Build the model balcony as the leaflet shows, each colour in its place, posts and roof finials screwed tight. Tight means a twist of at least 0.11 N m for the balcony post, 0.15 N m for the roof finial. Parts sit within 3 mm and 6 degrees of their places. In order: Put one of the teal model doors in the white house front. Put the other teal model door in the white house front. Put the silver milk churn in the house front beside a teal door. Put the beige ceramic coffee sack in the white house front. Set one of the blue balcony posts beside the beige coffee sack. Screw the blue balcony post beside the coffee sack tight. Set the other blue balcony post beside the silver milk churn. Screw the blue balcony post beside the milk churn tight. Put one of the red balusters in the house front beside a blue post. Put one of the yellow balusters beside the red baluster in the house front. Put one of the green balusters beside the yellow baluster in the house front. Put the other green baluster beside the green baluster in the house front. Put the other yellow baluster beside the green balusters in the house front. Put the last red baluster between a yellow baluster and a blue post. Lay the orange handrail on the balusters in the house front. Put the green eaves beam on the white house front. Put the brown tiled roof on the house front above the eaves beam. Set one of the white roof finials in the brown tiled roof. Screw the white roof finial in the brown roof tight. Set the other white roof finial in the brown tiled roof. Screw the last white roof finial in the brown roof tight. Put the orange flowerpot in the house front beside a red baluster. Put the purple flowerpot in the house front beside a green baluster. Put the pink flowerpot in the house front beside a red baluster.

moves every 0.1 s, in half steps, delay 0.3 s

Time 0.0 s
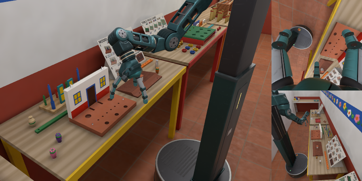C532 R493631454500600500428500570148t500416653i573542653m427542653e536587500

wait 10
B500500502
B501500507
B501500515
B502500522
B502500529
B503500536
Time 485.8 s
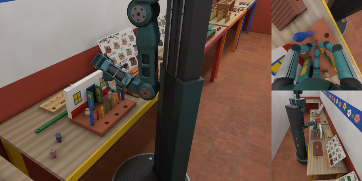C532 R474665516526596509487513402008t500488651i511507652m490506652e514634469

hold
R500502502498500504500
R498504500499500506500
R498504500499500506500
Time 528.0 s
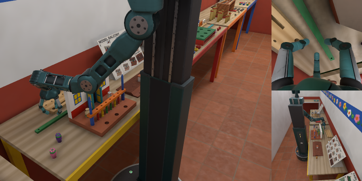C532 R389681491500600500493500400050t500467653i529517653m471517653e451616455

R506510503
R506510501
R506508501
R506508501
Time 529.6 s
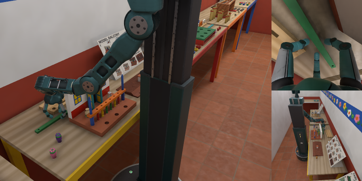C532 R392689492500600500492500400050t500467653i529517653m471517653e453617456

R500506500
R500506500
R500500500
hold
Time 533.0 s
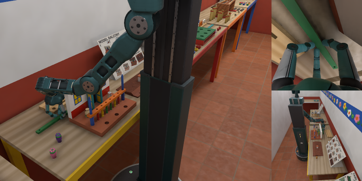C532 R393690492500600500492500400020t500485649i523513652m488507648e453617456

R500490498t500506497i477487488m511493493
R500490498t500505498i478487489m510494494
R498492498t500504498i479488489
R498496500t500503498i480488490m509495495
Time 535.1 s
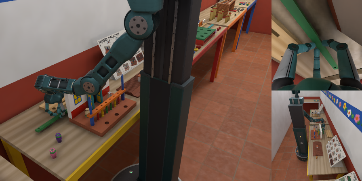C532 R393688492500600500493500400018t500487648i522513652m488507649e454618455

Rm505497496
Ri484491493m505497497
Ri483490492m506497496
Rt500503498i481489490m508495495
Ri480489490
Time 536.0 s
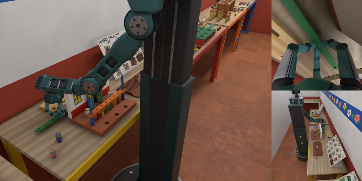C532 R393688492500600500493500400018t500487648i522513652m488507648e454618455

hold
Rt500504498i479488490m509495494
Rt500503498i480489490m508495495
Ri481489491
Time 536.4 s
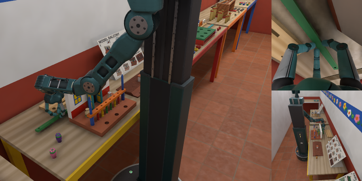C532 R393688492500600500493500400017t500487648i522513652m488507648e454618455

Rt500502499m507496496
Ri482489491
Ri481489491
hold
hold
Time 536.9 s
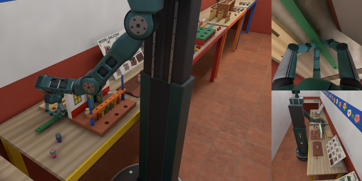C532 R393688492500600500493500400018t500487648i522513652m488507648e454618455

Ri482490492
hold
Rm506496496
Rt500501499i483490492
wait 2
Rt500502499i482489491m507496496
Rt500503499i481489491
Rm508496495
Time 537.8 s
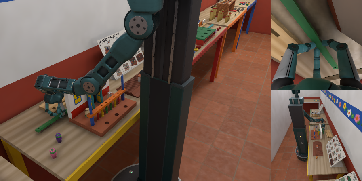C532 R393688492500600500493500400018t500487648i522513652m488507648e454618455

hold
hold
Rt500502499i482490492m507496496
Rt500501499i483490492m506497496
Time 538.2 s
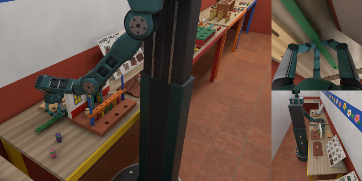C532 R393688492500600500493500400018t500487648i522513652m488507648e454618455

hold
Ri484491493m505497497
Ri483490492m506496496
Rt500503499i481489491m508496496
Rm508495495
hold
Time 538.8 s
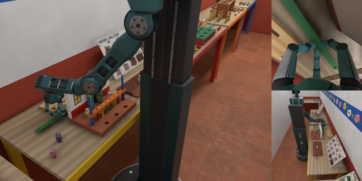C532 R393688492500600500493500400018t500487648i522513652m488507648e454618455

Rm507496495
Rt500501499i483490492m506496496
Ri484491492m505497496
Ri484491493m505497497
hold
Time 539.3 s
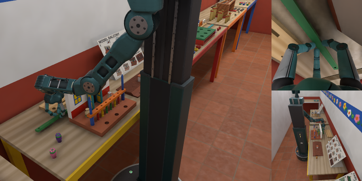C532 R393688492500600500493500400018t500487648i522513652m488507649e454618455

Rt500503499i481489491m507496496
Rm508495495
Rt500503498
hold
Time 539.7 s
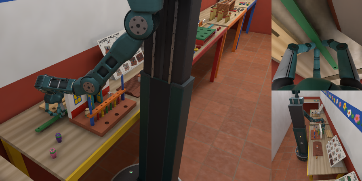C532 R393688492500600500493500400018t500487648i522513652m488507648e454618455

Rt500502499i482490492m507496496
Ri482489491
Ri481489490m508495495
Rt500503498
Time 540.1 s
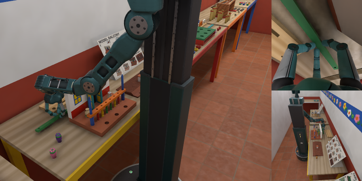C532 R393688492500600500493500400018t500487648i522513652m488507648e454618455

Ri482489491m507496495
Rt500502499m507496496
hold
Rt500503498i480489490m508495495
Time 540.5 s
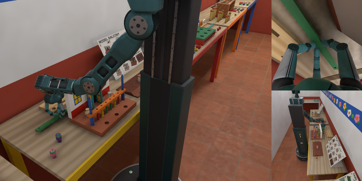C532 R393688492500600500493500400018t500487648i522513652m488507648e454618455

hold
hold
R500498500
R500492500t500504498m509495494e498492500
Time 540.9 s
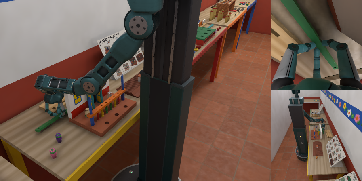C532 R393688492500600500493500400018t500487648i522513652m488507648e454618455

R500480500i479488489e498478500
R500466500m510494494e498466500
R500456500e500460500
R502446500e502460500
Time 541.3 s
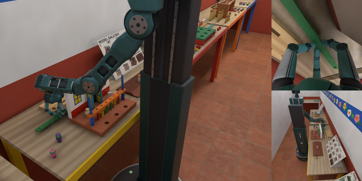C532 R393686492500600500493500400018t500487648i522513652m488507648e454617455

R502448500e502458500
R500452500e500456500
R500458500i479488490m509495494e498456500
R500456500i480488490e498456500
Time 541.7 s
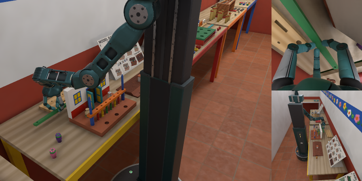C532 R393677492500600500492500400018t500487648i522513652m489507649e454609455

R500458500e498456500
R500458500e498456500
R500458500e498456500
R500456500e498456500
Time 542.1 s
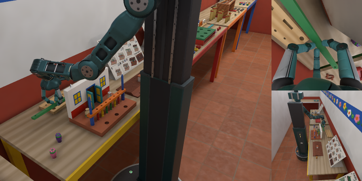C532 R393666492500600500492500400018t500487648i522513652m489507649e454600455

R500460500e498456500
R500470500e498456500
R500482500
hold
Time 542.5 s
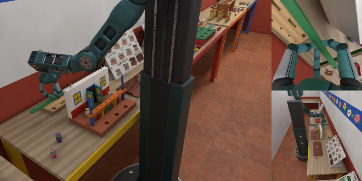C532 R393657492500600500492500400018t500487648i522513652m489507648e454590455

hold
hold
hold
R502492498
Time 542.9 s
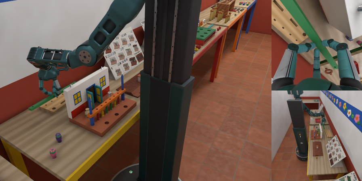C532 R393654492500600500493500400018t500487648i522513652m489507648e454585455

R500486498
R500478500
R500470500
R506462503500500502500
R513456507500500504500
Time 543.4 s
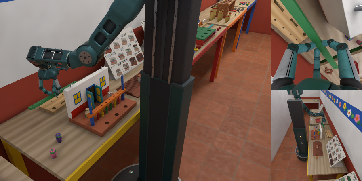C532 R393653492500600500492500400018t500487648i522513652m489507648e454585455

R525454512
R536456515500502502500
R546460518502502502500
R550464517
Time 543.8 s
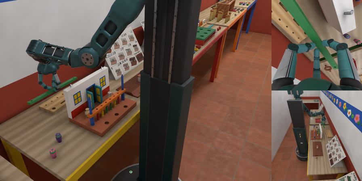C532 R394645492498600500492500400018t500487648i522513652m489507648e457587455

R554468515500502500500
R558472512500502502500
R559476506
R559482504502500502500
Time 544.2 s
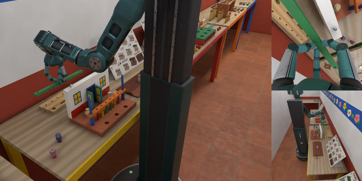C532 R402637495497600501492501400017t500487648i522513652m489507648e464592455

R560488502502500502500
R562492500500500504500
R564500500502500504500
R566506499
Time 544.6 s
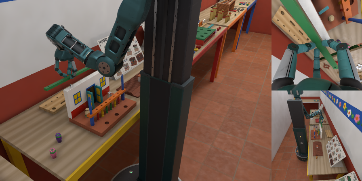C532 R416630498495600502491502400017t500487648i522513652m489507648e474596454

R566508499502500502500
R566508499502500502500
R566508499504502502500
R564508500m508495495
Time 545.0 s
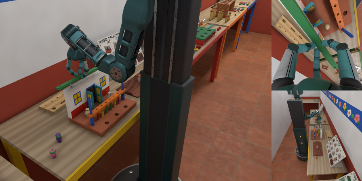C532 R430630498492600504491503400017t500487648i522513652m489507648e486600450

R564508498502502500500
R562508498504502500500
R556508496
R548508495504500502500
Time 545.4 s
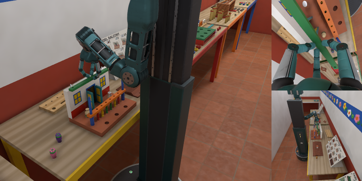C532 R444632498490599506490505401017t500487648i522513652m489507648e498602444

R534510495
R524514498502500502500
R514516499502500502500
R506514499t500503499
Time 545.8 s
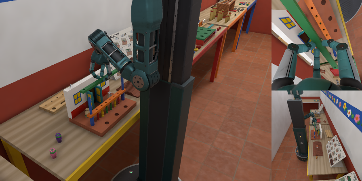C532 R455633497490599508489507401017t500487648i522513652m489507648e508603437

R502508500
Ri481489491
hold
R500500500t500502499i482490492m507496496
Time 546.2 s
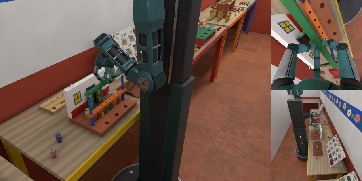C532 R460637497488599510489508401017t500487648i522513652m489507648e512602433

Ri483490492m506497496
R500504500500500502500t500501499
R498508498502500502500i484491493m505497497
R500510498504500502500
R500508498i483490492m506497496
R500504500502500502500t500503499i481489491m507496496
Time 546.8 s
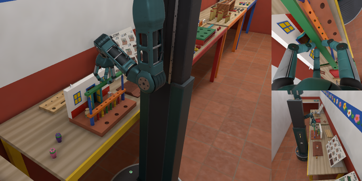C532 R460638497488599510489508401017t500487648i522513652m489507648e513602433

R500500500500500502500m508496495
hold
hold
Rt500501499i483490492m506497496
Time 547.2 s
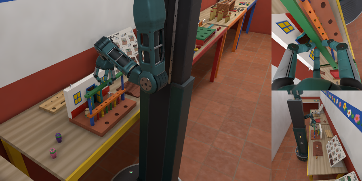C532 R460639497487598512489511401018t500487648i522513652m489507648e514602432

R500500502i484491493m505497497
R500502504t500500499
R500504502
R500506500t500502499i482490492m506496496
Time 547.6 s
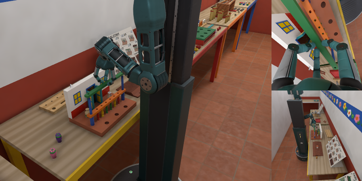C532 R460639497487598512489510401018t500487648i522513652m488507648e515602432

R500506500t500504499i481489491m508495495
R500506500t500505498i479488489m510494494
R500504500
Ri480489490m509495494
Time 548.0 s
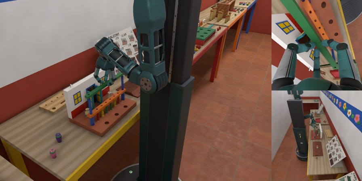C532 R460640497486598512489510401018t500486648i522513652m488507649e514602431

Rt500503498i482489491m507496495
Rt500502499i483490492m507496496
Rm506497496
R500502500
R500504498
R500504498
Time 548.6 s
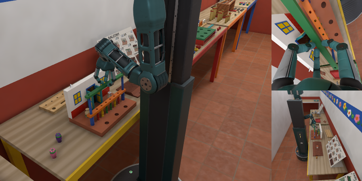C532 R460641497486598512489510401018t500486648i522512652m488507649e515602431

R500506500
R502506500
R502506500
R502506500
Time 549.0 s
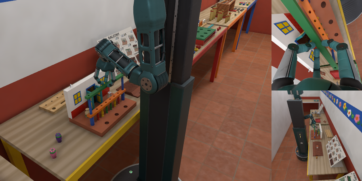C532 R460642497486598512489510401018t500486648i522512652m488507649e515602431

R500500500
hold
hold
hold
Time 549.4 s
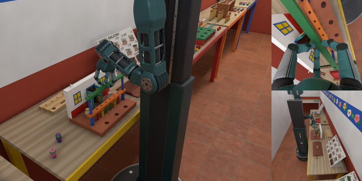C532 R460643497486598512489510401018t500486648i522512652m488507648e515601431

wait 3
Rt500500499i485492493m504498497
Rt500493502i493496497m497502501
Rt500486504i501501500m489506504
Rt500486504i504502501m487508504
Rt500489503i505503501m487507504
Rt500496501m493504501
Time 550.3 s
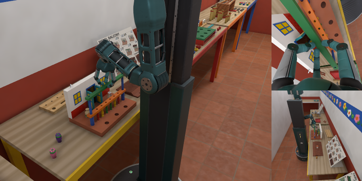C532 R460643497487598512489510401019t500485648i521512652m488507648e515602431

Rm498501500
hold
R502498500t500495500i505503500m496502500
R502496500t500494500
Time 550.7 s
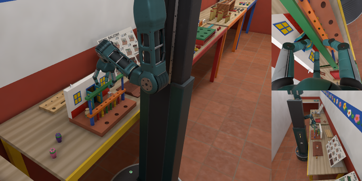C532 R460643497486598512489510401041t500471653i525514652m475514653e515602431

R502492498
R502484498m498501500
R504470498
R504456498
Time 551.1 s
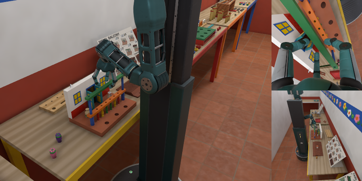C532 R460642497486598512489510401051t500466653i530517653m471517653e515601431

R502450496
R500454498
R500462500
R500470500
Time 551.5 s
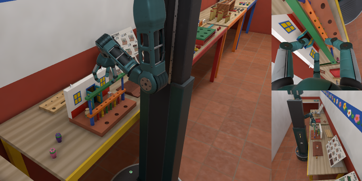C532 R461635496486598512489510401054t500464653i531518653m470517653e514602431

R500482500
hold
hold
hold
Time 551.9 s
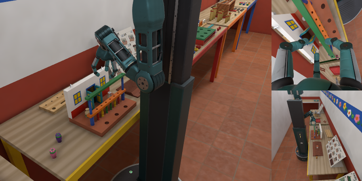C532 R461627496486598512489510401054t500464653i531518653m470517653e512602434

B497500500
B488500500
B476500500
B464500501
B454500501
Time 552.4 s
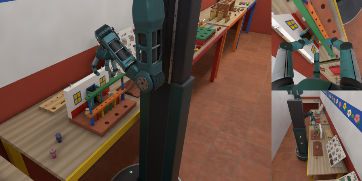C532 R461627496487598512489510401054t500464653i531518653m470518653e512602434

B446500501
B441500500
B437500501
B435500501
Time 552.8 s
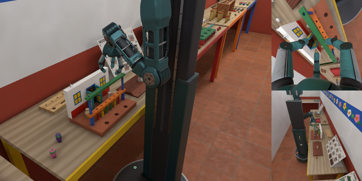C532 R470627507487598512489511401054t500464653i531518653m470518653e521602446

B437500501
B440500501
B446500501
B453500500
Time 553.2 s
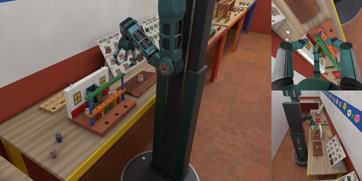C532 R487627529487598512489510401054t500464653i531518653m470518653e538602467

B464500500
B475500500
B487500500
B496500498
